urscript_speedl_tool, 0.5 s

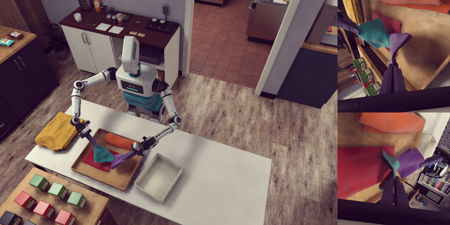R -573 1586 970, 63 58 -52, 58 -79 -19, 5. L -339 1592 868, -79 57 -21, 59 81 1, 3. Base. Camera 1721, 0 77 64, 100 1 0

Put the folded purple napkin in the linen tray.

speedl(in_tool([-0.009, -0.035, 0.030, 0.04, 0.00, 0.00]), a=5) # right
rq_move(242) # right
speedl(in_tool([-0.008, 0.032, 0.032, -0.09, -0.03, 0.05]), a=5) # left
rq_move(255) # left
set_base([0.000, 0.000, 0.000])
